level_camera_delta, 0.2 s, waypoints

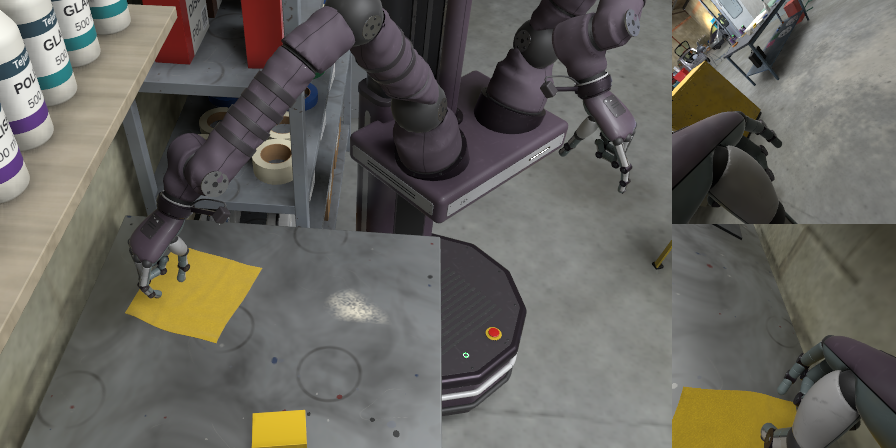R -309 981 828, 0 100 0, -70 0 -71, 20, tips 15 16 139, 15 68 140, 7 35 80, -9 32 70, -22 32 63. L 487 867 1016, 0 100 0, -63 0 77, 82, tips 15 25 137, 15 -109 141, 7 -35 80, -9 -32 71, -23 -31 63. Camera 1968, 0 71 71, 100 0 0

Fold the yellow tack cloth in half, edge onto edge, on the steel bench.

R497509505500500500501t500500500i500500500m501500500r501500500l501499500 L500500500500500500499t500500500i501500500m500500500r500500500l500500500
